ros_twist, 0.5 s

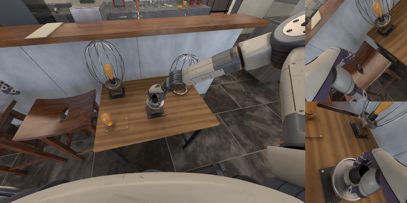R 527 -24 113, 0 0 -100, 56 83 0, 49, tips 14 14 124, 21 79 126, 4 79 126, -12 75 122, -28 77 109. L 338 495 336, 0 0 -100, -100 0 0, 96, tips 15 12 123, 21 -106 124, 4 -106 125, -13 -107 122, -28 -104 102. Base. Head -1 51. Camera 126 -1 601, 63 -1 -78, -2 -100 0

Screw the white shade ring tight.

right_twist: {linear: {x: 0.002, y: 0.002, z: -0.001}, angular: {x: -0.02, y: 0.01, z: -1.13}}
right_gripper: {position: 0.033}
right_thumb: {thumb_x: 0.003, thumb_y: 0.040, thumb_z: -0.008}
right_index: {index_x: -0.002, index_y: -0.021, index_z: -0.003}
right_middle: {middle_x: 0.000, middle_y: -0.010, middle_z: -0.004}
right_ring: {ring_x: 0.000, ring_y: 0.000, ring_z: 0.000}
right_little: {little_x: 0.000, little_y: -0.002, little_z: 0.000}
left_twist: {linear: {x: 0.000, y: 0.000, z: 0.000}, angular: {x: 0.00, y: 0.00, z: 0.00}}
left_gripper: {position: 0.096}
left_thumb: {thumb_x: 0.000, thumb_y: 0.000, thumb_z: 0.000}
left_index: {index_x: 0.000, index_y: 0.000, index_z: 0.000}
left_middle: {middle_x: 0.000, middle_y: 0.000, middle_z: 0.000}
left_ring: {ring_x: 0.000, ring_y: 0.000, ring_z: 0.000}
left_little: {little_x: 0.000, little_y: 0.000, little_z: 0.000}
cmd_vel: {linear: {x: 0.000, y: 0.000}, angular: {z: 0.000}}
head: {pan: 0.00, tilt: 0.00}
